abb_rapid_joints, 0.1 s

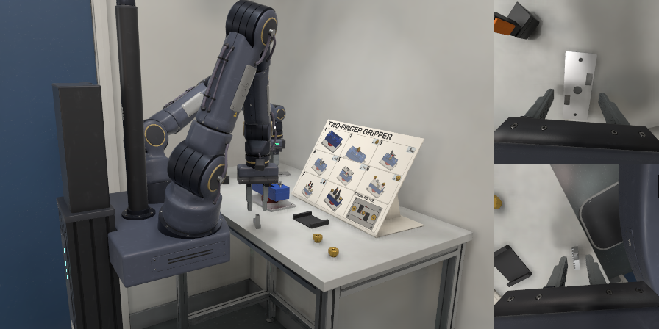R joints -28 22 -2 136 -31 35 -14, 282 -107 917, 0 0 -100, -92 38 0, 32. L joints 13 60 2 46 -22 71 -28, 641 349 889, 0 0 -100, 38 92 0, 78. Torso joints 530. Base. Camera -314 -1079 1326, 49 84 -24, 87 -50 0
T_ROB_R: MoveAbsJ [-28.0,22.1,-2.0,135.7,-30.8,35.2,-14.2], vmax, fine, tool0;
T_ROB_R: g_MoveTo 31.7;
T_ROB_L: MoveAbsJ [12.9,60.2,1.5,46.1,-22.4,70.8,-27.9], vmax, fine, tool0;
T_ROB_L: g_MoveTo 78.2;
Set_torso [530.1];
Set_base [0.0,0.0,0.0];

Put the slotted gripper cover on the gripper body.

T_ROB_R: MoveAbsJ [-28.2,25.1,-3.7,136.2,-32.9,31.7,-11.8], vmax, fine, tool0;
T_ROB_L: MoveAbsJ [12.9,60.2,1.5,46.0,-22.4,70.8,-27.9], vmax, fine, tool0;
Set_base [0.1,0.0,0.0];
